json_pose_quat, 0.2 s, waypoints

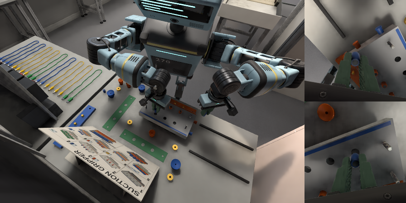R 464 8 120, 1 -1 -100, -33 -94 1, 14. L 442 238 175, 0 0 -100, 50 -87 0, 14. Base. Camera 841 85 729, -56 -15 -82, -30 95 3
{"right": {"position": [0.464, 0.008, 0.120], "rotation": [0.005, 0.986, -0.167, 0.007], "gripper": 0.014}, "left": {"position": [0.442, 0.238, 0.175], "rotation": [0.001, -0.966, -0.260, 0.000], "gripper": 0.014}, "base": [0.000, 0.000, 0.000]}

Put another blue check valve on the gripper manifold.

{"right": {"rotation": [0.007, 0.986, -0.167, 0.001], "gripper": 0.007}, "left": {"position": [0.442, 0.238, 0.176], "rotation": [0.000, -0.966, -0.260, 0.002], "gripper": 0.007}}
